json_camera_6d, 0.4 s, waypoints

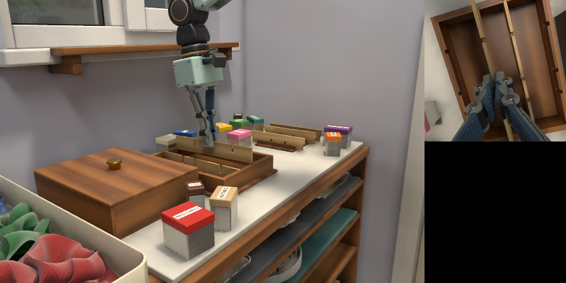R -5 -5 791, 16 97 17, -64 23 -73, 4. Camera 1080, -3 -96 -27
{"arm": {"position": [-0.005, -0.005, 0.791], "rotation": [0.753, -0.012, -0.658, -0.637, 0.234, -0.734], "gripper": 0.004}}

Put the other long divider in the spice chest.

{"arm": {"position": [-0.004, 0.000, 0.792], "rotation": [0.755, -0.006, -0.656, -0.637, 0.229, -0.736], "gripper": 0.000}}
